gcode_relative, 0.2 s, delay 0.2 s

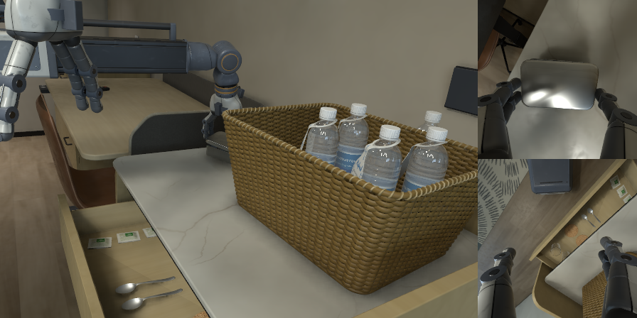R 535 51 1164, 0 0 -100, 0 100 0, 126, tips 0 -75 146, 12 74 147, -12 74 147. L 601 641 962, 0 29 -96, 95 -30 -9, 112, tips 0 67 146, 12 -63 147, -12 -63 147. Camera 865 -337 1300, -21 91 -36, 96 25 9

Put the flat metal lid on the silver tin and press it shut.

T2 G91 G1 X-2.7 Y5.1 Z-1.5 A0.0 B0.0 C0.0 S97.2
